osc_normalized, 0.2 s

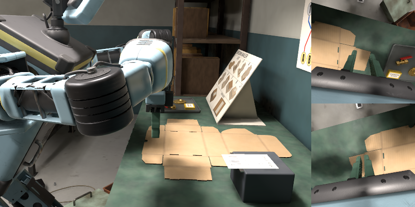R 429 -165 963, 0 0 -100, 5 100 0, 8. L 446 219 984, 0 0 -100, 5 100 0, 35. Base. Camera 422 -941 1253, 1 97 -26, 100 0 1

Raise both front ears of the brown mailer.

[-0.021, -0.063, -0.136, 0.000, 0.000, 0.000, 1.00, -0.001, -0.032, -0.161, 0.000, 0.000, 0.000, 0.97, 0.000, 0.000, 0.000]
